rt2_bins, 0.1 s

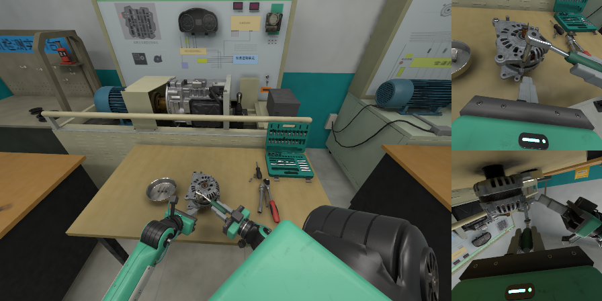R 439 -299 142, 98 18 6, -18 98 1, 21. L 507 -232 98, 32 -76 -57, -92 -39 0, 0. Camera 117 -59 735, 59 -52 -62, -67 -75 0

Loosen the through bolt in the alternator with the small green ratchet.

0 127 128 130 128 128 128 255 128 128 128 128 128 128 255
